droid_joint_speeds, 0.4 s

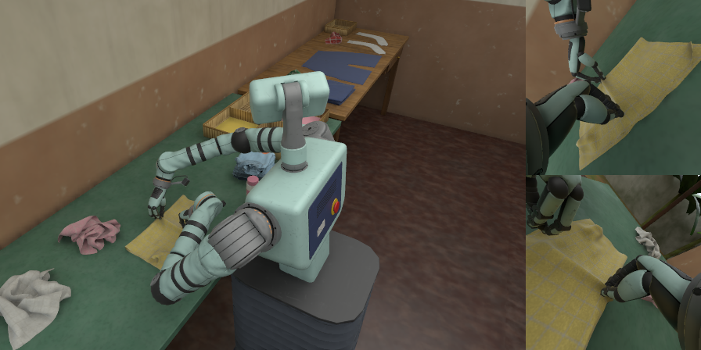R joints 75 24 -73 53 125 -62 -44, 557 6 42, 0 0 -100, 0 100 0, 0, tips 16 32 105, 18 42 105, 3 40 105. L joints 43 20 -61 111 42 -118 113, 420 4 42, 6 0 -100, -100 1 -6, 0, tips 11 -43 102, 17 -36 103, 8 -46 107. Torso joints 251. Base. Camera -266 730 1016, 38 -70 -60, -87 -49 2

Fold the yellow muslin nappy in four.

[0.00, 0.00, 0.00, 0.00, 0.00, 0.00, 0.00, 1.00, 0.000, 0.000, 0.000, 0.000, 0.000, 0.000, 0.000, 0.000, 0.000, 0.01, 0.00, 0.04, -0.03, 0.06, 0.01, -0.03, 0.84, -0.007, 0.107, 0.037, 0.006, -0.083, 0.025, -0.001, -0.066, 0.016, 0.000, 0.000, 0.000, 0.000]
